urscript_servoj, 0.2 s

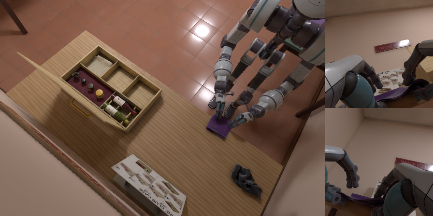R joints 5 12 -17 114 19 8 -2, 596 -41 835, 82 40 -42, 46 -1 89, 18, tips 22 38 153, 30 76 155, 6 77 155. L joints 6 12 -14 114 -25 8 44, 603 57 841, 79 -44 -42, -47 1 -88, 33, tips 21 -31 153, 30 -85 154, 6 -85 155. Torso joints 482. Base. Camera 1336 -141 2197, -37 -17 -91, -58 81 8
servoj([0.0950, 0.2019, -0.2997, 1.9862, 0.3277, 0.1367, -0.0340]) # right
rq_move(216) # right
set_thumb([0.022, 0.038, 0.153]) # right
set_index([0.030, 0.076, 0.155]) # right
set_middle([0.006, 0.077, 0.155]) # right
servoj([0.1054, 0.2096, -0.2405, 1.9892, -0.4288, 0.1312, 0.7724]) # left
rq_move(184) # left
set_thumb([0.021, -0.031, 0.153]) # left
set_index([0.030, -0.085, 0.154]) # left
set_middle([0.006, -0.085, 0.155]) # left
set_torso([0.482])
set_base([0.000, 0.000, 0.0000])

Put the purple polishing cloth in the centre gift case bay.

servoj([0.0936, 0.2012, -0.3018, 1.9828, 0.3264, 0.1412, -0.0346]) # right
rq_move(231) # right
set_thumb([0.022, 0.042, 0.153]) # right
set_index([0.030, 0.072, 0.155]) # right
set_middle([0.006, 0.072, 0.155]) # right
servoj([0.1054, 0.2070, -0.2408, 1.9867, -0.4298, 0.1332, 0.7708]) # left
rq_move(196) # left
set_thumb([0.021, -0.037, 0.152]) # left
set_index([0.030, -0.082, 0.154]) # left
set_middle([0.006, -0.083, 0.155]) # left
set_base([0.000, 0.000, 0.0001])
